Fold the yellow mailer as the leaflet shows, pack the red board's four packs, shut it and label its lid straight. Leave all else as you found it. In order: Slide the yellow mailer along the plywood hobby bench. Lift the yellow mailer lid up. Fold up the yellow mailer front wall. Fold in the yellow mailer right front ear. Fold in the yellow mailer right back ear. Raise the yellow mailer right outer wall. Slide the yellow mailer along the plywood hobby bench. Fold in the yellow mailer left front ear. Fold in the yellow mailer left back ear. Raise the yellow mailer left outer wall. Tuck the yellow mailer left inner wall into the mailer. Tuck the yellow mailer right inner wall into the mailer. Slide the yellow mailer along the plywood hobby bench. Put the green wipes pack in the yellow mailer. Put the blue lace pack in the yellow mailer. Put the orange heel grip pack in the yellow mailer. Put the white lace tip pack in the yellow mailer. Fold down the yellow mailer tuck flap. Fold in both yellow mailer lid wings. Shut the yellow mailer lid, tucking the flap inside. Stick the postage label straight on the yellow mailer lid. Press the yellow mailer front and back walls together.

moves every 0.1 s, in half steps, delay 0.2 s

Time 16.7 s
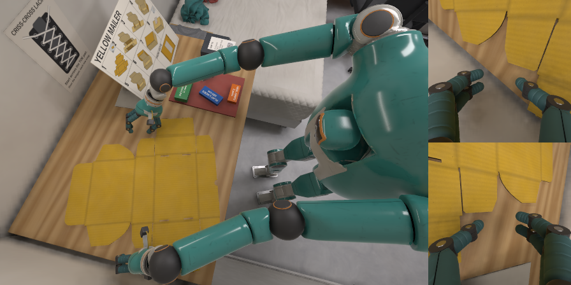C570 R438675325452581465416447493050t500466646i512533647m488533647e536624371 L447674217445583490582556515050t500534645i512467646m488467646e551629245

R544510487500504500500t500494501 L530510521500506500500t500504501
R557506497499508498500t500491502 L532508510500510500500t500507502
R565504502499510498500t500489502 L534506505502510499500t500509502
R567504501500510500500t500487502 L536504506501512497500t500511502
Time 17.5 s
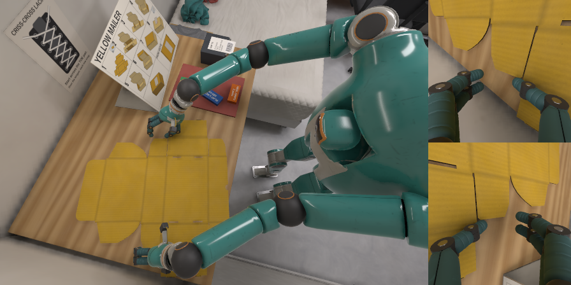C570 R458678323448580470416446500045t500471644i512533647m488533647e547637386 L458678220444583495582556506045t500529644i512467646m488467646e559641253

R568510507501510497500t500485502 L533508515501510497500t500514502
R568510507501510497500t500484502 L533510515502510499500t500515502
R566512508501510497500t500483502 L531510516502510499500t500515502
R565512509501508497500t500483502 L529512517501510497500
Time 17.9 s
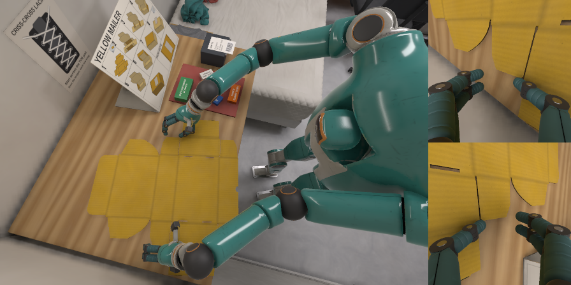C570 R471677324446580473416446507046t500470645i512533647m488533647e554642393 L465677222444583499583556500046t500531645i512467646m488467646e563645256

R560512510501508497500t500482502 L527512516502508496500t500516501
R553512509501508497500 L524512516503506498500
R550514509501508497500t500482501 L524512516502506499500t500517501
R550516509502508499500 L525512517502506499500
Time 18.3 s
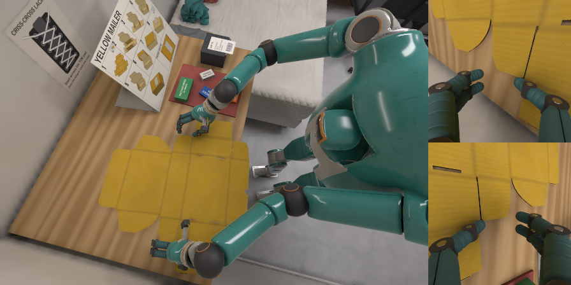C570 R484677326445580476417446513048t500468645i512533647m488533647e561646398 L470677225444583502583556495047t500531645i512467646m488467646e567648259

R553516509502506499500 L525512517502506496500t500517501
R553516509503506498500 L523512518502506496500e518516506
R550516509503508498500t500481501 L524512516502506499500e522520501
R547516508501506497500 L523512514502506499500e521520499
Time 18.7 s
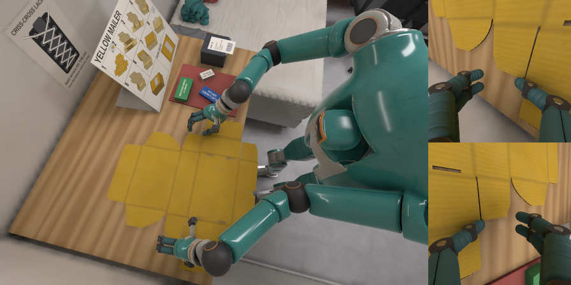C570 R494677328443580479418446517048t500468645i512533647m488533647e567650400 L475677227444583505582556491049t500533645i512467646m488467646e570650261

R532516506501504497500 L516512511
R515516505
Rt500480501
hold
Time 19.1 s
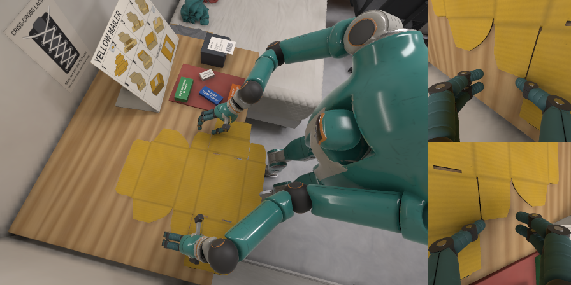C570 R503677329443580481418446521048t500468645i512533647m488533647e571652402 L478677230444583506582556488050t500534645i512467646m488467646e573653261

R508516502
R523518500
R537518496 Lt500514501
R528518496t500479501
